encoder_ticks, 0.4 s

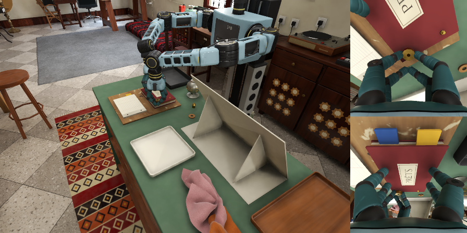R joints 91 25 -102 77 -69 62 43, 538 -25 57, -1 40 -92, -100 -4 0, 80, tips 18 -48 131, 19 48 131, -19 48 131, -19 -48 131. L joints 92 16 -102 59 -83 81 -168, 582 100 50, 0 0 -100, -86 51 0, 18, tips 18 17 131, 19 -17 131, -19 -7 127, -19 6 127. Torso joints 624. Base. Camera 890 887 621, -36 -70 -62, -89 46 0
3083,2335,891,2919,1262,2753,2533,80,18,-48,131,19,48,131,-19,48,131,-19,-48,131,3091,2225,884,2723,1107,2966,137,18,18,17,131,19,-17,131,-19,-7,127,-19,6,127,624,0,0,2048

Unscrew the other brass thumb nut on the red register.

3074,2334,890,2913,1263,2748,2525,79,19,-48,131,19,46,132,-19,48,131,-19,-48,131,3105,2261,870,2794,1113,2955,668,2,18,-1,123,19,9,119,-19,6,120,-19,-7,121,624,0,0,2048
